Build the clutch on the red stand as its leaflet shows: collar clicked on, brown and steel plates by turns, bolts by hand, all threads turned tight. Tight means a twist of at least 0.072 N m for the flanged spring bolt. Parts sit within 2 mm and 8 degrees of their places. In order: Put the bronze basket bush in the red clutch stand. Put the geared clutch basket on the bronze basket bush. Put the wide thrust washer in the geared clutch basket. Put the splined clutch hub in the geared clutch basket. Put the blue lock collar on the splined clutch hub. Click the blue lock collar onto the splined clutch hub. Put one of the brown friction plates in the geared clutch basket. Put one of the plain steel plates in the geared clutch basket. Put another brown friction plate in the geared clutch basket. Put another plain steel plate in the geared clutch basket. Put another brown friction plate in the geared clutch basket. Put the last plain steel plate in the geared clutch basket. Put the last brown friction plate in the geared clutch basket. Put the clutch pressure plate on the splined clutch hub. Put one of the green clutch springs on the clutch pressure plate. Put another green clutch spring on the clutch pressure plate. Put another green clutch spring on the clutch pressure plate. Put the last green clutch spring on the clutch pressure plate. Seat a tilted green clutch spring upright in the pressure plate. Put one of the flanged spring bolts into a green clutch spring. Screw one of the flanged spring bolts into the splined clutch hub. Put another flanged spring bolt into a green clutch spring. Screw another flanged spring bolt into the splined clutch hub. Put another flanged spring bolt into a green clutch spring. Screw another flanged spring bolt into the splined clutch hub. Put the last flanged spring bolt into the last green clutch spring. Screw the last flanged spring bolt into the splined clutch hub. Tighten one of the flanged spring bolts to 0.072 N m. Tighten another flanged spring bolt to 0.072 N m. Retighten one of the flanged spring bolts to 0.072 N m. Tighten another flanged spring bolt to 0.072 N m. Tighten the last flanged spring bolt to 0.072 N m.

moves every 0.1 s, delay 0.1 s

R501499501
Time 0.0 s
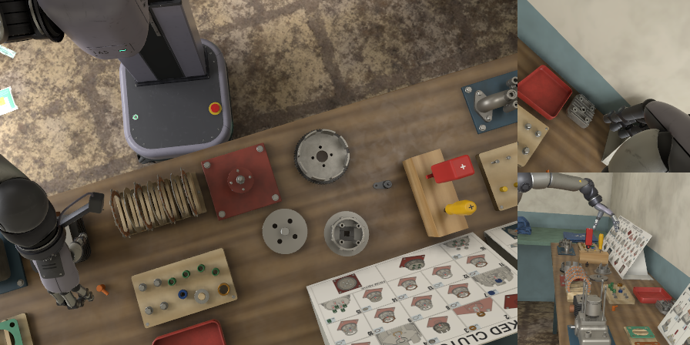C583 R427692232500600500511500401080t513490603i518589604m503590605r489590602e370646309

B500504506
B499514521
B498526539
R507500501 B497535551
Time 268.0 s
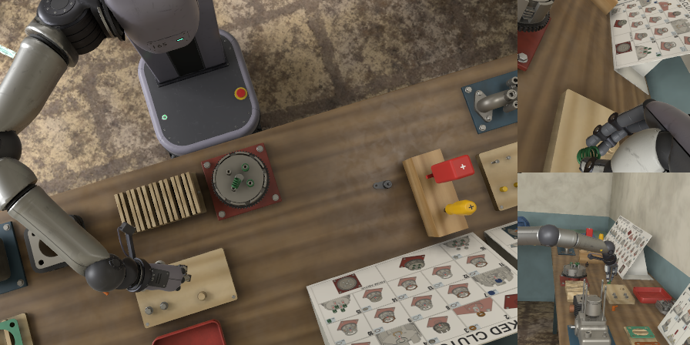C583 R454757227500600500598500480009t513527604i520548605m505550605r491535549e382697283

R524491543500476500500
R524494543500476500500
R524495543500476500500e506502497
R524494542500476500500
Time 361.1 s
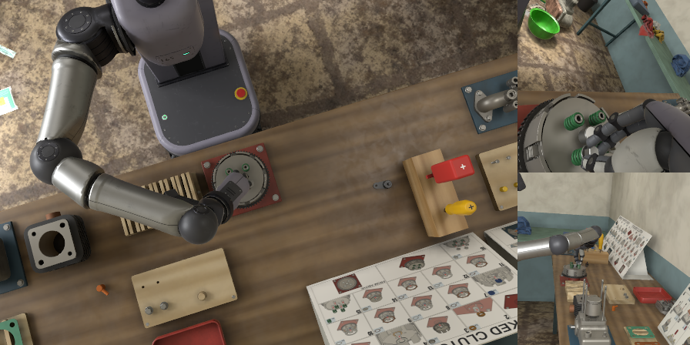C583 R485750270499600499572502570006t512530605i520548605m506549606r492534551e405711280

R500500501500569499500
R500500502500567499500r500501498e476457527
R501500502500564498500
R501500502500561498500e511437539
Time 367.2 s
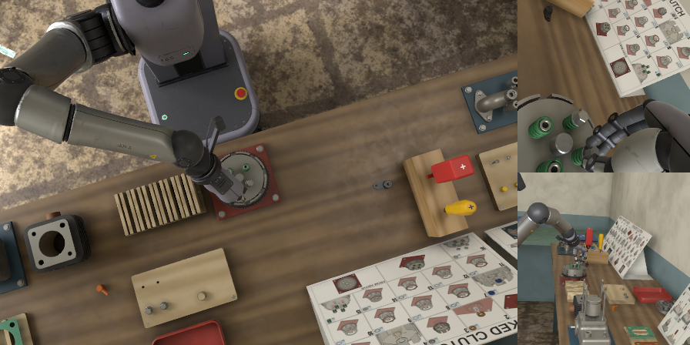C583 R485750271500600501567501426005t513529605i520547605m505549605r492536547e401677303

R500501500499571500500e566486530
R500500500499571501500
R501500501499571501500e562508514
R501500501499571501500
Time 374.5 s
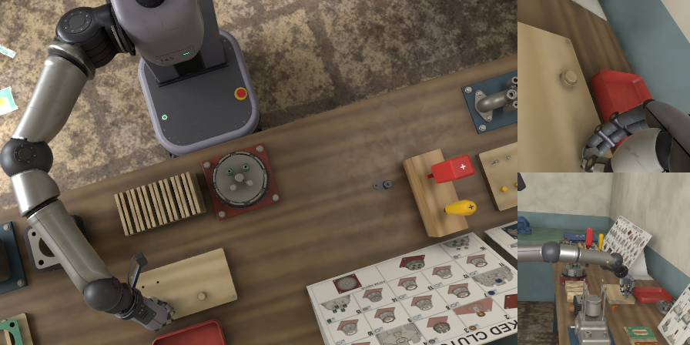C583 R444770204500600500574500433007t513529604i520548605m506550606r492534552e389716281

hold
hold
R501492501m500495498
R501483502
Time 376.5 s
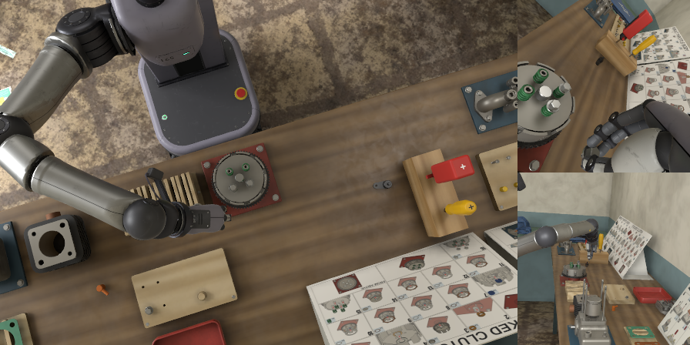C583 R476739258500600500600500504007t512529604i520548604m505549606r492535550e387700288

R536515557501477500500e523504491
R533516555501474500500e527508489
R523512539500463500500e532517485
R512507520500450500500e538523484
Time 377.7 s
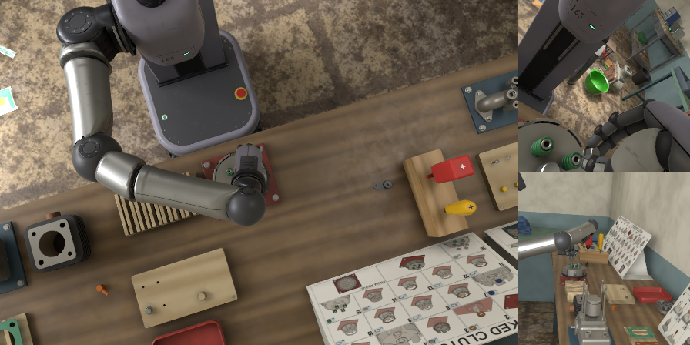C583 R491745283500600500502500600007t512529604i520548604m505549606r492535550e424711281

hold
hold
R501504501
R501507501
R501509500
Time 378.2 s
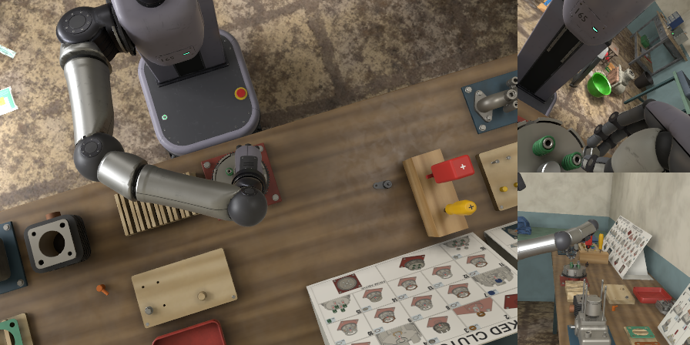C583 R491745283500600500501500600007t512529604i520548604m505549606r492535550e425711281

R500508500
R500507500
R500506501
hold
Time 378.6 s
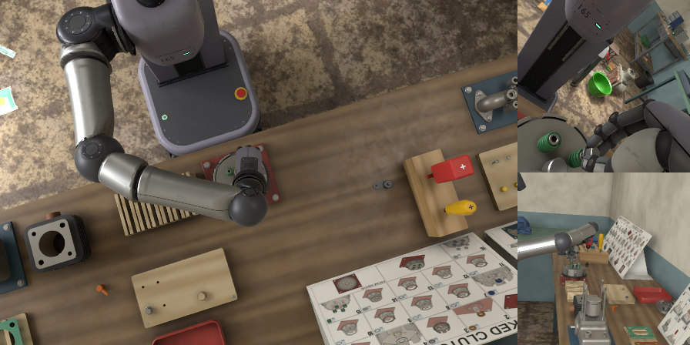C583 R491748282500600500501500600007t512529604i520548604m505549606r492535550e425712281

hold
R500501501
hold
hold
R500501501499523500500t500507498i500499500m500494497r500501499
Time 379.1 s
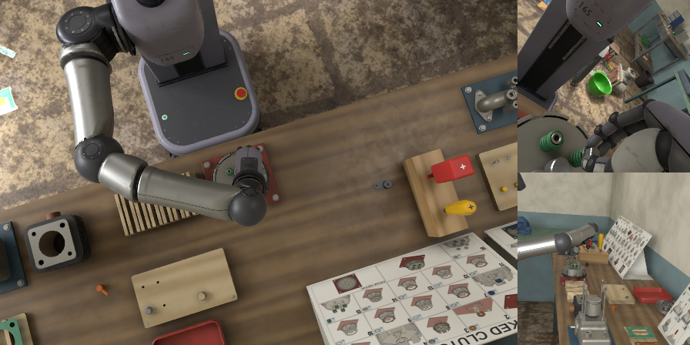C583 R491749282500600500501500600007t512529604i520548604m505549606r492535550e425712281

R500501500499546501500m500493497e459496496
R499500500500564500500t500508498i499498500r499501498
R499500500501569500500
R500501500501571499500e444478510
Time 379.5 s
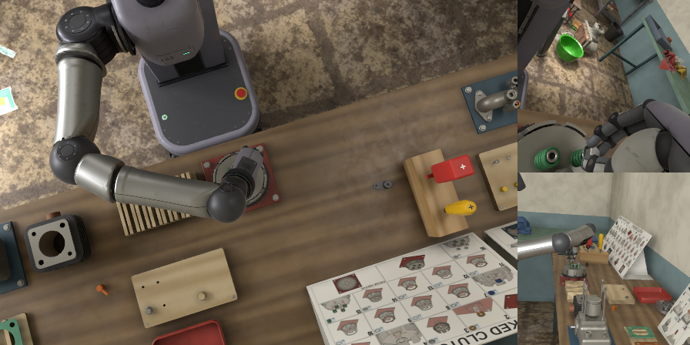C583 R491749283499600499551501586006t512529604i520547605m505549606r491536548e414711280

R500501500501571499500
R500501500500569499500
R500501501501566499500e482446533
R500501501501564499500
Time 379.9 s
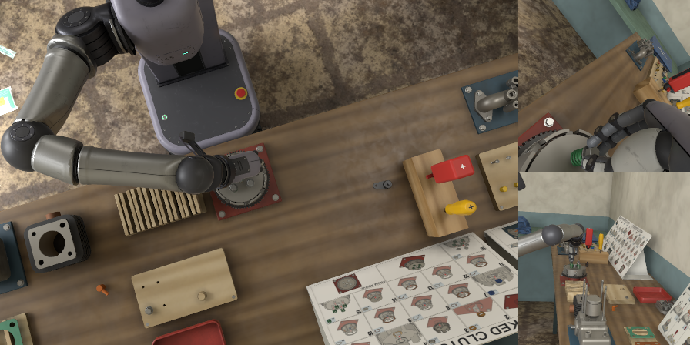C583 R491749282499600499598502521006t512529605i519547605m505549606r491536548e398700285

R500501501501562499500
R500501501500563499500e540427569
R499501501500565500500
R499501500500567500500e557458566
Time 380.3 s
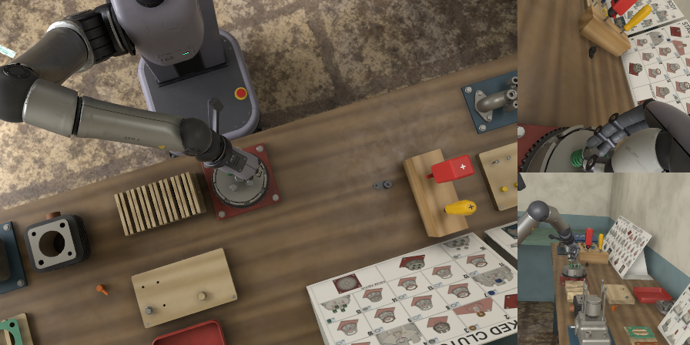C583 R492749283499600501586501449006t512529605i519547605m505549606r491536548e402677302

R499501499499569500500e552481540
R499501499499571499500e546498515
R499501499499571499500e548506506
R500501500499571500500e551511504
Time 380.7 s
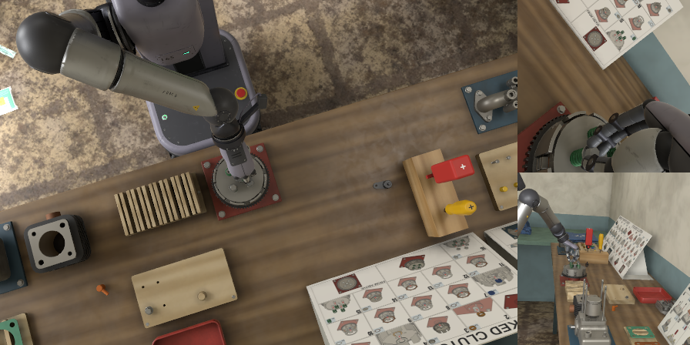C583 R491749282500600501522501403006t512529605i519547605m505549606r491536548e419667318

R500501501500571501500e551517499
R500501502500571501500e546525488
R500501501500571500500e542528484
R500501501500562500500t500504499i500499500m500496498e533527483
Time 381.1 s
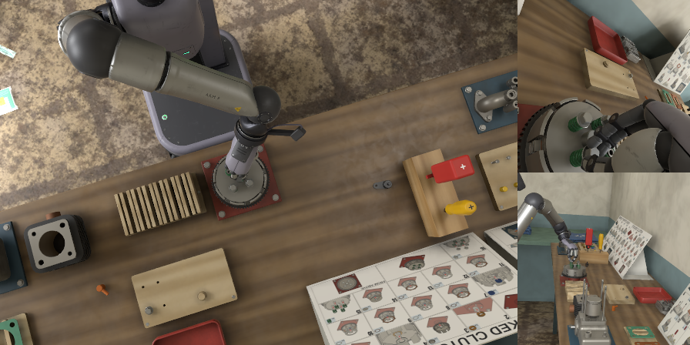C583 R491749282501600500442501418006t512529605i519547605m505549606r491536548e436672318

R500501501500543501500t500501500i500499500m500499500
R500501501500512501500t500499500i500501500m500501500
R500500501500477500500t500497500i500503500m500503500e487493500
R500500501500450500500t500496500i500505500m500505500
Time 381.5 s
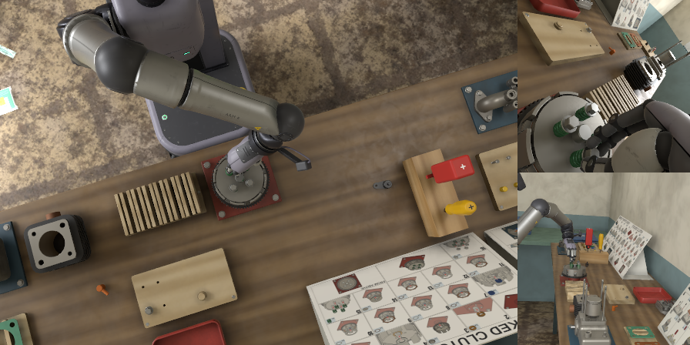C583 R491749282500600500414500448008t512527605i519547605m505549606r491536548e444679314

R500500501500436500500t500496500i500505500m500505500e457481496
R500499501500431500500
R500499501500430500500m500502500e444490485
R500499501500430499500t501500500i500501500r500499504
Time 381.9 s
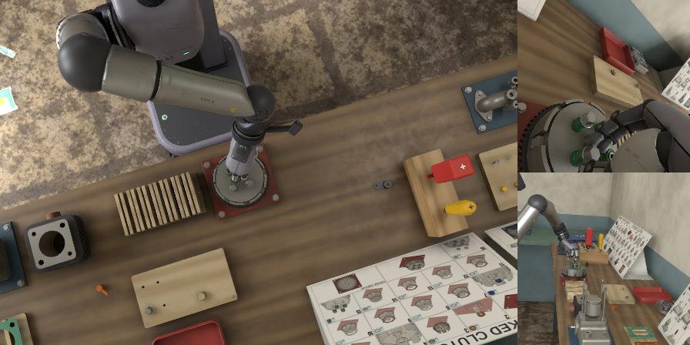C583 R491749282500600501471501404017t512524605i519552605m505554606r491536548e432673313

R500499502500430499500i500501500m500499500r501498505e438508473
R500499502500430499500m500499500r501498506
R500499501499430500500e440530464
R500499500499432500500t500501499r500500503
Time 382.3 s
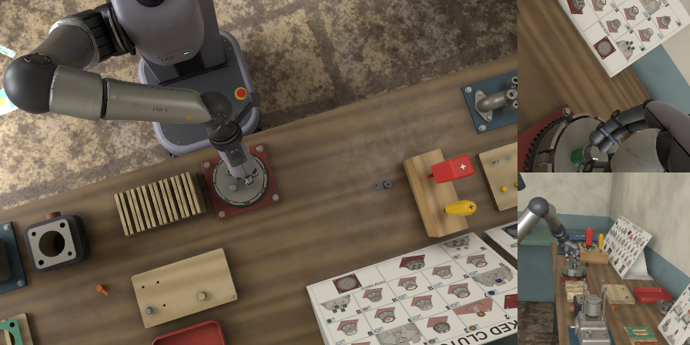C583 R491749283500600501552501415017t513524605i519553605m505554606r492534553e412674305

R500499499499435499500e457552460
R501499499500437499500
R500500498500439499500e482562463
R500500499500439500500
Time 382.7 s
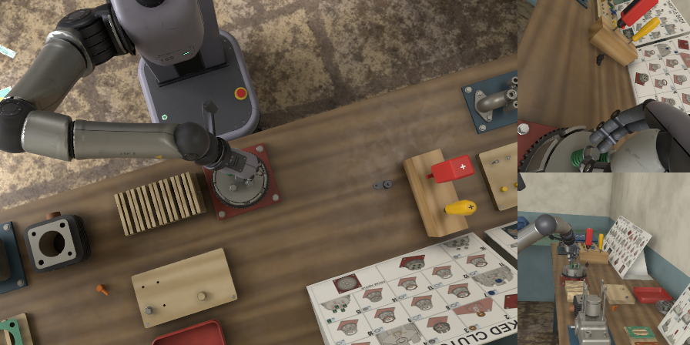C583 R491749283499600500597501476016t513525604i519554605m505554606r492534555e396690291

R500500499500436500500
R501499500500433500500e528545477
R501499501500430499500
R502500502501429499500
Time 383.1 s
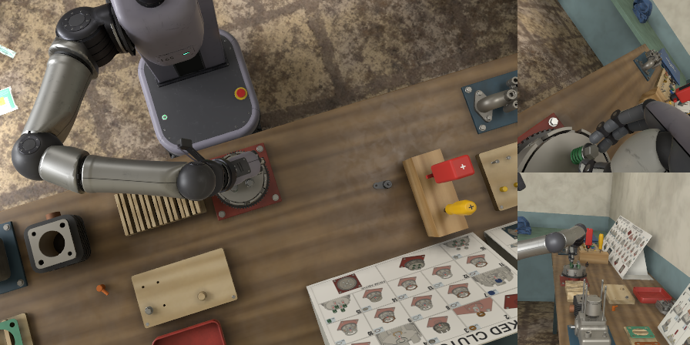C583 R491749282499600500587502549016t513525604i519554605m505554606r492534555e399708281

R501500502501429499500
R501499502500430500500t500501500i501499500m500497499e561511501
R501499502500445500500t500503500i501496500m500494499
R501499501499466500500m500495500
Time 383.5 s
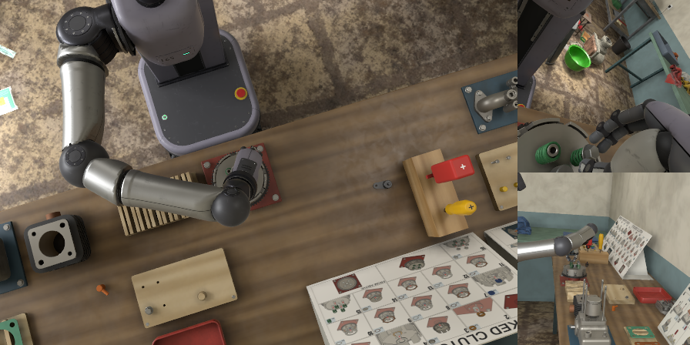C583 R491749282500600500522500597015t513525604i520553605m505553605r492534555e417715279

R500500501499484501500t500503500i500496500m500496500
Rt500503500i500495500
Rt500503500m500501500
Rt500498500
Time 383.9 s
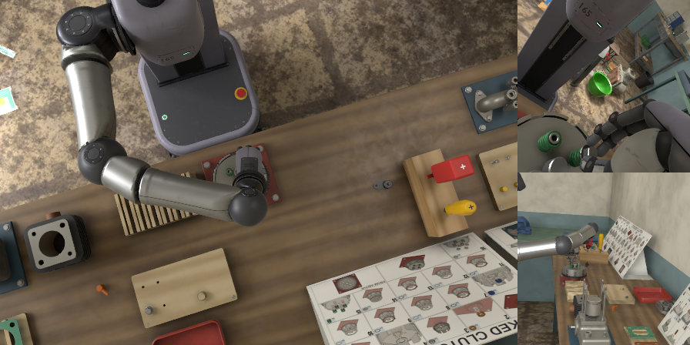C583 R491749282500600500501500600008t513528604i521549605m505549605r492534555e425716280

R500500500t500503499i499499499m500498499
Rt500505499i499498499m500496499r500500498
Rt500504499i499499499m500497499
R501499501500509500500t501507498i499497499m500495498r500500498
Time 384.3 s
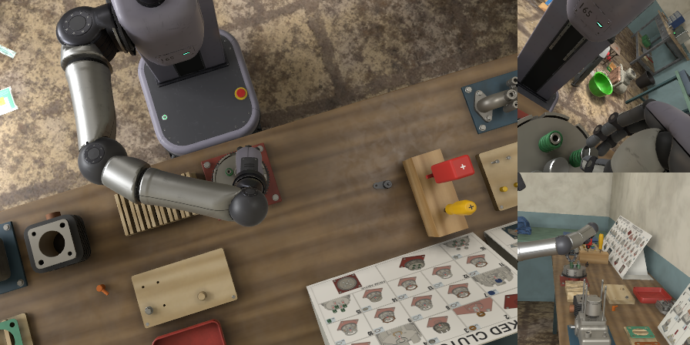C583 R491749282500600500501500600008t513528604i520548605m505550605r492534554e425716280

R500500500500530500500t501508498m500494498r500500498
R500500500499551500500t501509498i499496499r500500498e453497495
R499499500499564500500t501509497m500493497r500500498
R499500500500569499500t501510496i499495498r500500498
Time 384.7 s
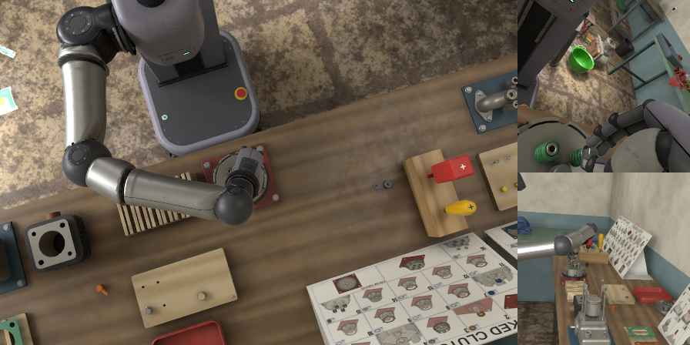C583 R491749282499600499538501593007t513529604i520547605m505550606r492534552e418715279

R500500500501571499500t501512496i499494498m499492497r500500498e444479510
R500500501501570499500t501512496r500500498
R500500501501568499500m499491496r500500498e467461521
R500500501500565499500r500501498
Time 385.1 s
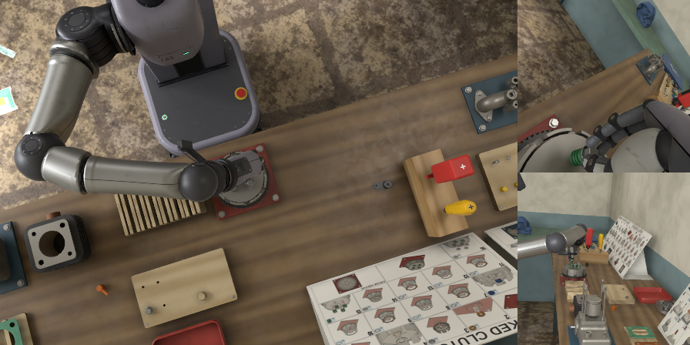C583 R491749282498600500594502534006t513530604i520546605m505550606r492534550e399708281

R500500501500563499500
R500500501500562499500
R500500501500563499500
R500500501500565499500r500501499e541445545
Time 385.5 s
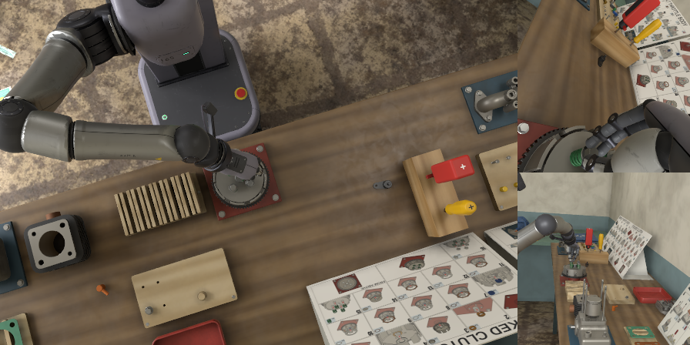C583 R491749282499600501592501461006t513530604i520546605m505550606r492535548e396689291

R500500500499567500500
R500500500499569500500e558468540
R500500500499571500500
R500500500499571500500e563492529
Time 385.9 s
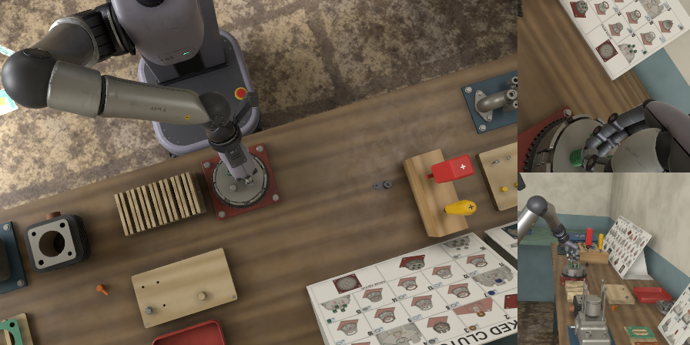C583 R491749282500600501536501407006t512530604i520546605m505550606r492536547e411673306

R500500500499571501500
R500501501500570501500e558511515
R500501501500570501500
R500501502500569500500i499496498m500493497e546524499
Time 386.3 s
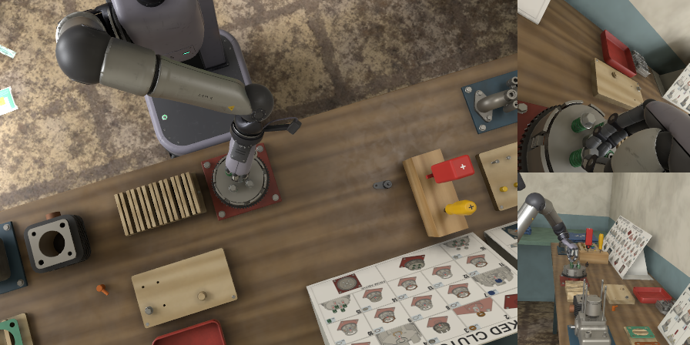C583 R491749282501600500454501411006t512529604i520546605m505550606r492536547e432672316

R501500501500555500500t501505499i499498500m500497499e532523491
R501500501500535500500t500499500i500501500m500501500e516518487
R500500501500501500500t500498500i500502500m500502500e496506487
R500500501500467500500t500497500i500503500m500503500e478493491
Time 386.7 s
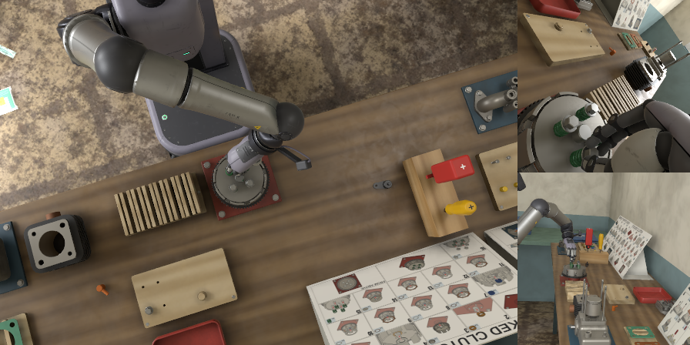C583 R491749282501600500412500452008t512528604i520547605m505550606r492536547e444679315

R499500501500443500500t500497500i500504500m500504500
R499499501500433500500e454482493
R500499501500430500500i500504500r500499503
R500499501500430500500r500499504e443494483
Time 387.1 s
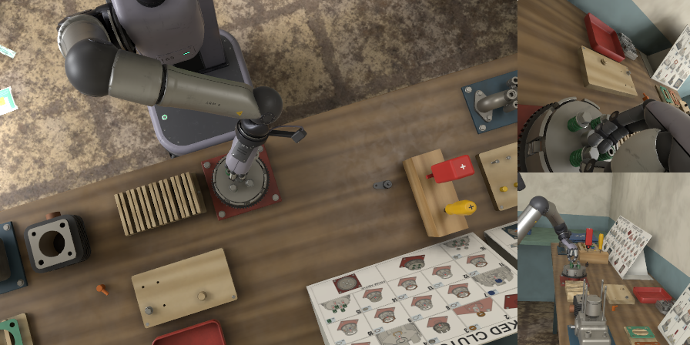C583 R491749282500600500458501409014t512525604i520551605m505554606r492536547e434675312

R500499501500430500500i500503500r500499504
R500499501500430500500r500499505
R500499501500430500500r500499504
R500500501500430499500r500499504
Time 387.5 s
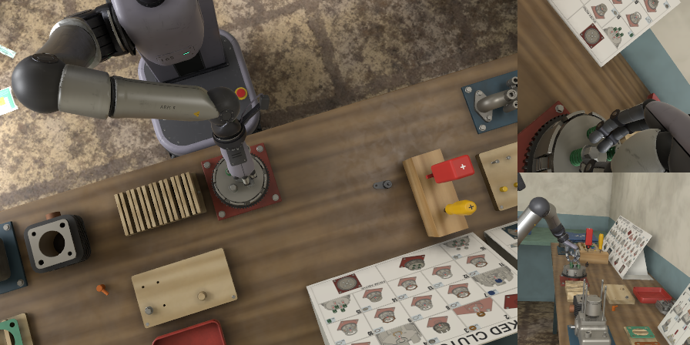C583 R491749282499600501539501408016t512525604i520554605m505555606r492534552e415674305

R500500500499432499500
R500500500499435499500e462550464
R501499499499438499500
R501499499500439499500
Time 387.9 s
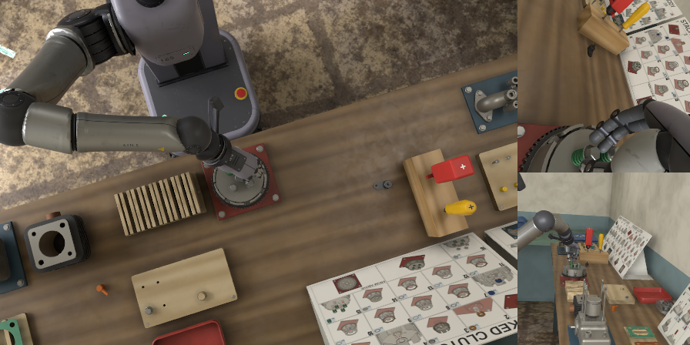C583 R491749283499600500593501464016t512525604i520554605m505555606r492534555e398686294

R500500499500439500500
R500500500500436500500e517551473
R501500500500432500500
R501500501501429499500
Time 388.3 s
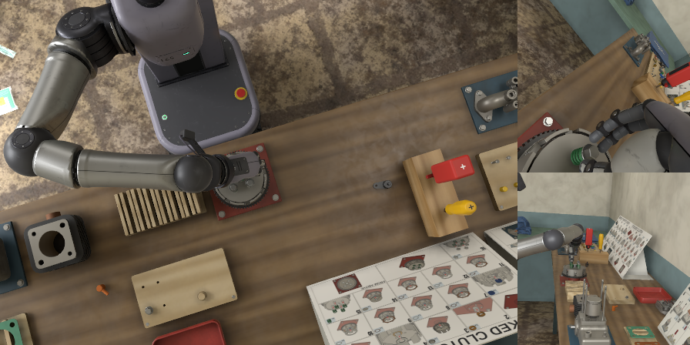C583 R491749282499600500593502536016t512525604i520554605m505555606r492534555e397705283

R501500501501429499500
R501500502500429499500e559516496
R501499502500434500500t501504500i500496500m501494499
R501499502500451500500
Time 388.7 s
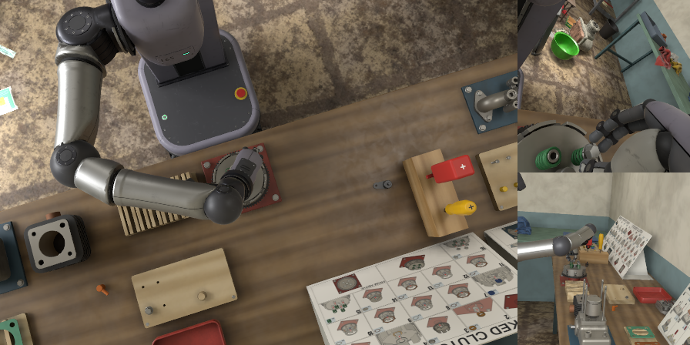C583 R491749282500600500535500594016t512525604i520554605m505555606r492534555e413714279

R501499501500471501500i500496500
Rt500504500i500495500m500495500
Rt500499500i500495500m500501500
Ri500495500
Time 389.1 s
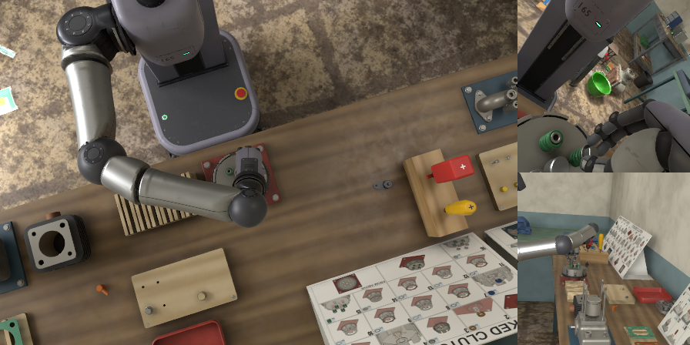C583 R491749282500600501501499600008t513528605i520549605m506549605r492534555e425715280

R500500501499500500500t500504499i499499499m500498499
Rt501509498i499497499m499495499r500500498
hold
Rt501510497i499496498m499495498r500500497
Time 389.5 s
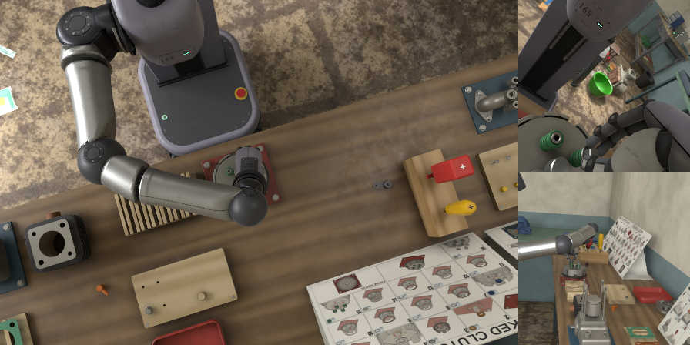C583 R491749282500600500501500600006t513529604i520547605m505548605r492534555e425715280

R501500501500515500500m500496498
R501500501499537500500t501510497i499495498m500495498r500500498e467500495
R500500501500557500500r500500498
R499499500500566500500i499494498r500500498
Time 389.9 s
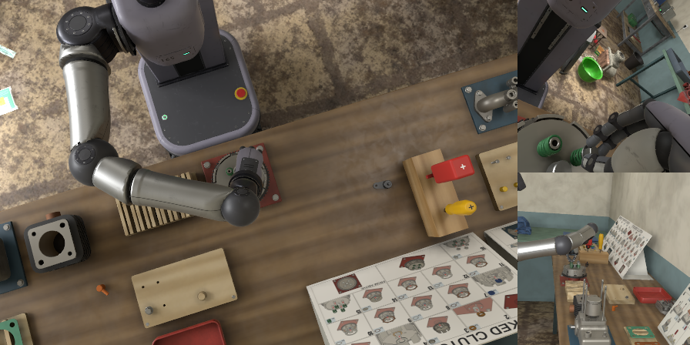C583 R491749282500600499526501597004t513530604i520547605m505547605r492534552e421715280

R499500500501570499500t501511496m500495498r500500498e441483506
R500500501500570499500t501513496i498493498m500494498r500500498
R500500501500569499500t501513495i498493497r500500498e458468517
R500500501501567499500m500494497r500501498
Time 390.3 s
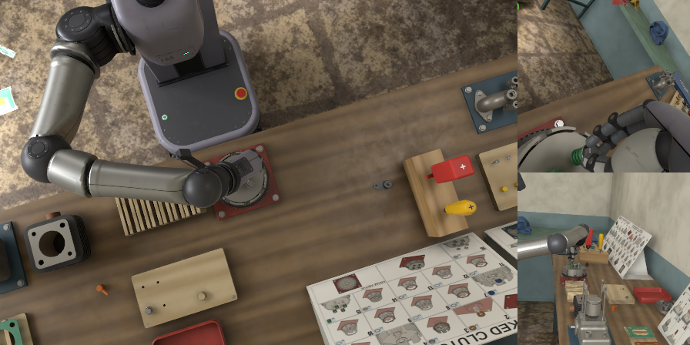C583 R491749282499600499588502547004t513531604i521547605m505547605r492534550e402710280

R501500501501565499500i498492497
R501500501500563499500
R500500501500562499500
R500500501500563499500r500501499
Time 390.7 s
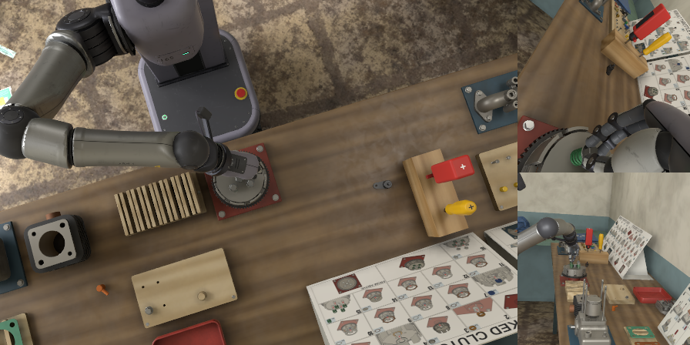C583 R491749282499600500596501472004t513530604i521547605m505547605r492535548e396693289

R500500501500565500500
R500500500499568500500e554460545
R500500500499570500500
R500500499499571500500
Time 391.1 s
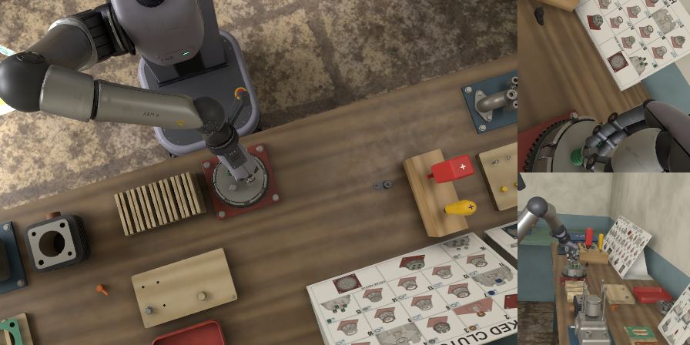C583 R491749283500600502550501413004t513530604i521547605m505547605r492536547e409674305

R500500500499571501500e563495528
R500500500499571501500
R501501501499570501500e556515510
R501501501500570501500e549522501
